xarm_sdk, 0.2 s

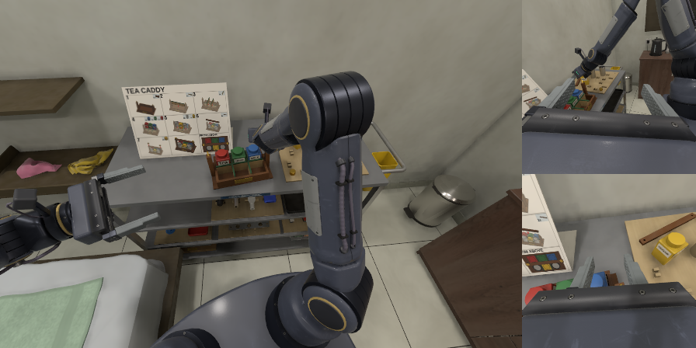R 626 -287 171, 78 -28 -56, -33 -94 0, 48. L 363 97 329, 11 -99 -7, -98 -9 -20, 110. Base. Camera 42 -29 691, 58 -25 -77, -39 -92 0
right.set_servo_cartesian([626.0, -287.1, 171.0, 179.9, -55.8, -19.4])
right.set_gripper_position(372)
left.set_servo_cartesian([363.3, 96.7, 329.4, -109.0, -77.7, -155.3])
left.set_gripper_position(850)
base.move(0.0, 0.0, 0.0)

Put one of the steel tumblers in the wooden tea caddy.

right.set_servo_cartesian([620.3, -341.0, 174.2, 179.9, -55.7, -22.4])
right.set_gripper_position(596)
left.set_servo_cartesian([364.0, 96.2, 329.2, -108.9, -77.7, -155.2])
